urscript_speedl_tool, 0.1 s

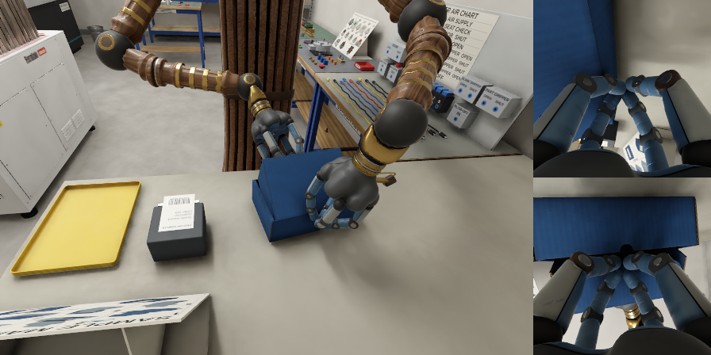R 95 440 579, 47 50 -73, 73 -68 0, 12, tips 0 -16 179, 16 0 179, 0 16 179, -15 0 178. L 156 468 407, -30 95 4, 85 29 -44, 12, tips 0 20 177, 10 5 173, 3 -12 177, -9 3 177. Base. Camera 549, 4 64 76, 100 -6 0

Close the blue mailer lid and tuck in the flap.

speedl(in_tool([0.000, 0.000, 0.000, 0.00, 0.00, 0.00]), a=5) # right
rq_move(238) # right
set_thumb([0.000, 0.000, 0.000]) # right
set_index([0.000, 0.000, 0.000]) # right
set_middle([0.000, 0.000, 0.000]) # right
set_ring([-0.014, -0.001, 0.005]) # right
speedl(in_tool([0.000, 0.000, 0.000, 0.00, 0.00, 0.00]), a=5) # left
rq_move(255) # left
set_thumb([0.000, -0.089, -0.050]) # left
set_index([-0.114, 0.000, -0.076]) # left
set_middle([-0.001, 0.119, -0.085]) # left
set_ring([0.119, -0.004, -0.085]) # left
set_base([0.000, 0.000, 0.00])
